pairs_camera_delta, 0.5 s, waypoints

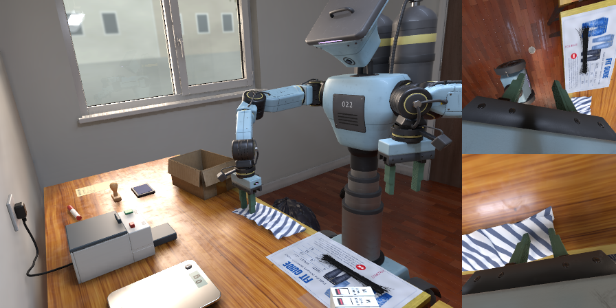R 59 184 1067, 9 95 30, -55 -20 81, 38. L 417 81 749, 9 95 29, -99 11 -8, 56. Camera 510, -9 -95 -30

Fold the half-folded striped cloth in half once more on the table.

R: position x=+3 y=+4 z=-1 rotation rx=-0.4 ry=-0.1 rz=-0.5 grip=-17 | L: position x=-1 y=+0 z=+0
